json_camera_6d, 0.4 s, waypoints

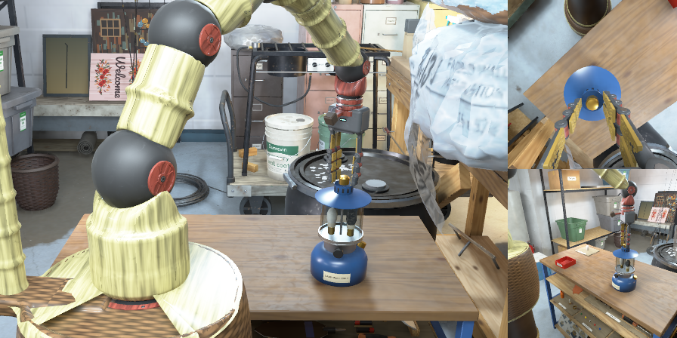R 229 15 1477, -1 94 35, -79 -22 57, 44. Camera 810, 1 -94 -35
{"arm": {"position": [0.229, 0.015, 1.477], "rotation": [-0.613, 0.271, -0.742, -0.790, -0.219, 0.572], "gripper": 0.044}}

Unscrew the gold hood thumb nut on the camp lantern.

{"arm": {"position": [0.229, 0.015, 1.476], "rotation": [-0.609, 0.268, -0.746, -0.793, -0.219, 0.568], "gripper": 0.016}}
